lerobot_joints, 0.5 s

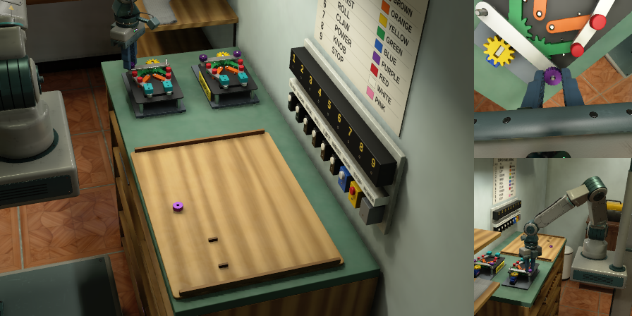R joints -89 42 -56 116 48 49 45, 371 325 85, 0 0 -100, -64 -77 0, 22. Torso joints 480. Base. Camera 126 -1375 1038, 26 76 -60, 95 -30 3
{"j1.pos": -89.1, "j2.pos": 41.9, "j3.pos": -56.0, "j4.pos": 115.6, "j5.pos": 47.7, "j6.pos": 48.9, "j7.pos": 45.3, "grip.pos": 20, "t1.pos": 480.3, "forward.pos": 0.0, "left.pos": 0.0, "turn_left.pos": 0.0}

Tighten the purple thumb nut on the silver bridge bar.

{"j1.pos": -95.2, "j2.pos": 50.4, "j3.pos": -67.1, "j4.pos": 115.6, "j5.pos": 58.1, "j6.pos": 56.9, "j7.pos": 94.9, "grip.pos": 0, "t1.pos": 480.1, "forward.pos": 0.0, "left.pos": 0.2, "turn_left.pos": 0.0}
